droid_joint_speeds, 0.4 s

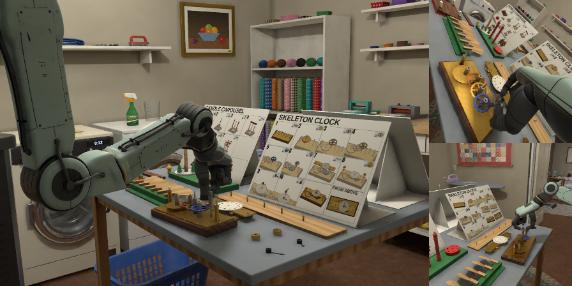R joints 17 -3 112 16 -73 -28, 528 -72 81, 6 -4 -100, 98 18 5, 17, tips 22 31 129, 24 79 131, 8 54 76, -13 52 68. Torso joints 715. Base. Camera -456 -642 415, 86 49 -16, 49 -87 -3

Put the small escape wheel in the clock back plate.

[0.00, -0.02, -0.11, 0.01, 0.13, -0.04, 0.98, 0.000, 0.000, 0.000, 0.000, 0.000, 0.000, 0.000, 0.000, 0.000, 0.000, 0.000, 0.000, 0.000, 0.000, 0.000, 0.000]
